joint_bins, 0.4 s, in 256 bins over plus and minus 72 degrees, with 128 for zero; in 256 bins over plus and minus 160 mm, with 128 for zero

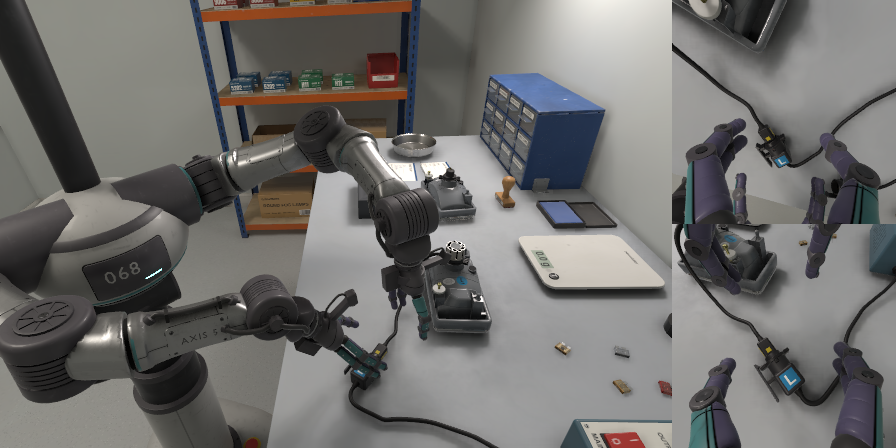R joints 90 -12 84 60 -96 -39 99, 397 204 76, 32 65 -69, 91 -40 4, 80, tips 0 -46 96, 8 45 97, -8 45 97. L joints 122 41 47 73 116 74 -1, 422 275 99, 9 3 -100, 92 -38 7, 60, tips 0 36 96, 8 -36 97, -8 -35 97. Torso joints 233. Camera 659 -64 528, -64 55 -54, 68 73 -5

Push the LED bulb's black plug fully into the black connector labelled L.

140 141 130 149 131 122 137 246 128 128 128 128 128 128 128 128 128 149 143 122 158 105 113 145 185 128 128 128 128 128 128 128 128 128 128
